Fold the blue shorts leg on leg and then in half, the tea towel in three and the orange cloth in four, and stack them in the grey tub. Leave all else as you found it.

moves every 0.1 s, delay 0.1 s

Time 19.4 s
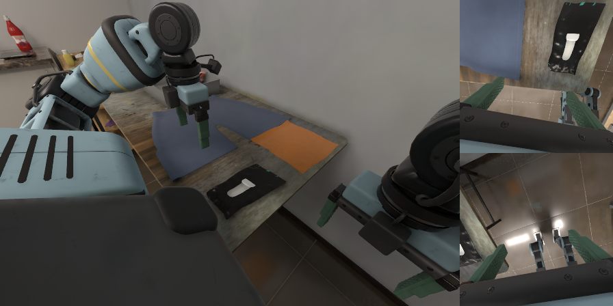C540 R548577278500600500556500417110e585551217 L475564343500600500556500417110e406544344 E556540

hold
B500501500
B501504500
B502508501
B502512501
B502516501
B503520502
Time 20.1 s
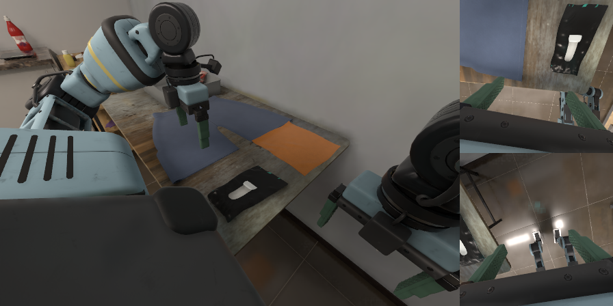C540 R548577279500600500556500417110e585551218 L475564343500600500556500417110e406544345 E556540

B504524502
B505527502
B505529502
B506531503
B506534503
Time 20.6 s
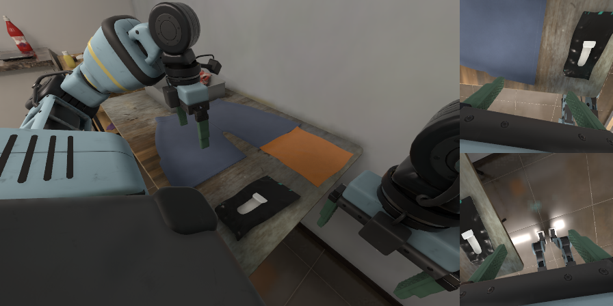C540 R548577278500600500556500417110e585551217 L475564343500600500556500417110e406544344 E556540

B506536503
B506537503
B507538504
B507539504
B507539503
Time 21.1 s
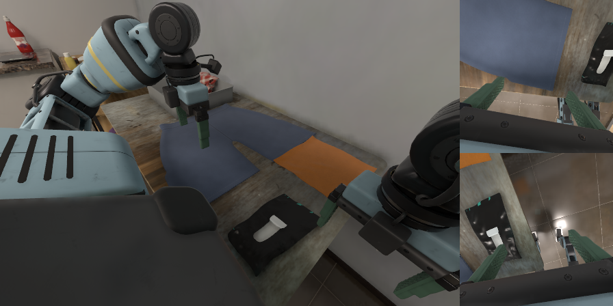C540 R548577278500600500556500417110e585551219 L475564343500600500556500417110e405544346 E556540

B507538503
B506537503
B506536503
B506535503
B506533503
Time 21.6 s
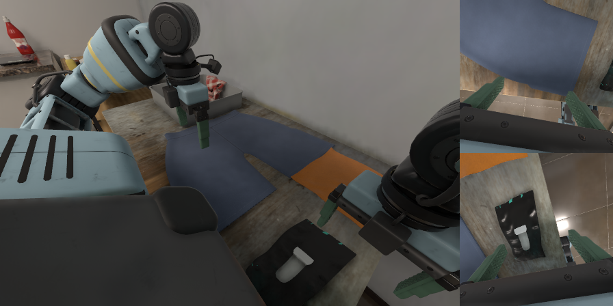C540 R548577278500600500556500417110e585551219 L475564343500600500556500417110e405544346 E556540

B505530503
B505527502
B504524502
B504521502
B503518502
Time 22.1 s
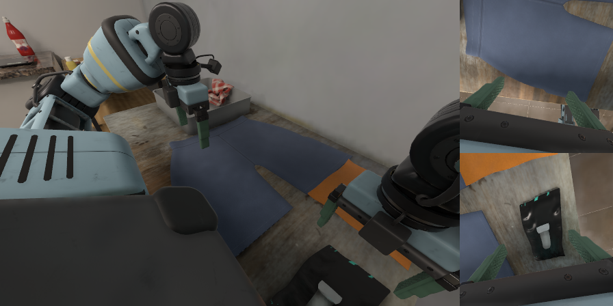C540 R548577278500600500556500417110e585551217 L475564343500600500556500417110e406544344 E556540

B502514501
B502510500
B501506500
hold
hold
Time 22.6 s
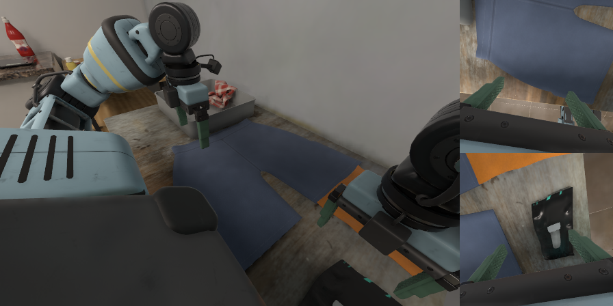C540 R548577278500600500556500417110e585551217 L475564343500600500556500417110e406544344 E556540

B500501500
B501503501
B501504501
B501505500
B501505500
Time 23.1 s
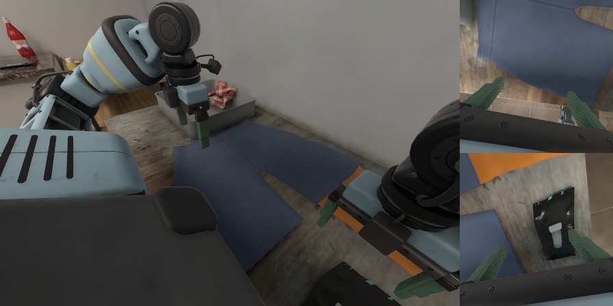C540 R548577278500600500556500417110e585551217 L475564343500600500556500417110e406544344 E556540

B501506501
B501507501
B501507500
B502508500
B502509501
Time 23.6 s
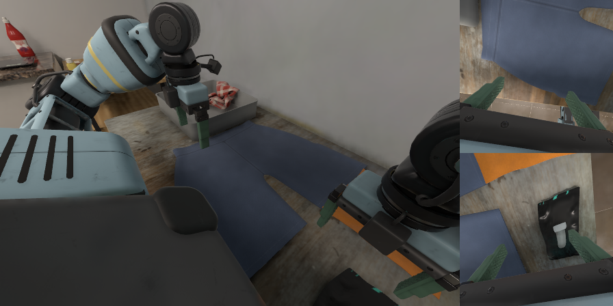C540 R548577278500600500556500417110e586551217 L475564343500600500556500417110e406544344 E556540

B502509501
B501509501
B501510501
B502510501
B502511501
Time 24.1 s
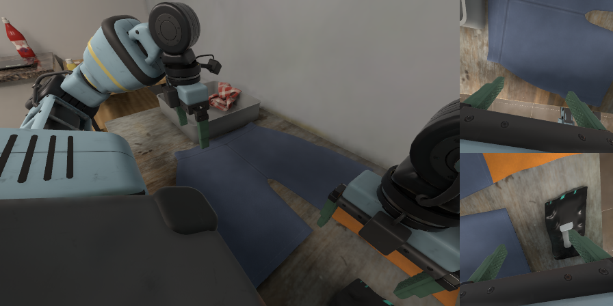C540 R548577279500600500556500417110e585551217 L475564343500600500556500417110e406544344 E556540

B502511501
B502511501
B502510501
B502510501
B502510501
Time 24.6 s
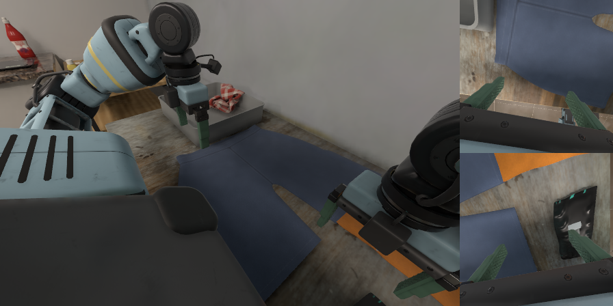C540 R548577278500600500556500417110e585551218 L475564343500600500556500417110e406544345 E556540

B502510500
B501510500
B501510501
B502509501
B502508501
